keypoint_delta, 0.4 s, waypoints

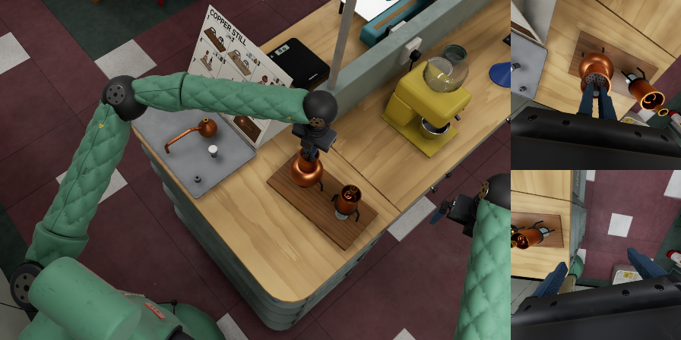R 465 950 310, 0 100 0, 88 0 -47, 110. L 143 1054 585, 0 100 0, 83 0 -56, 11. Camera 1291, -1 90 44, 100 1 0

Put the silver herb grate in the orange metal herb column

R500500499500500500500500500 L500510499491499506509499494
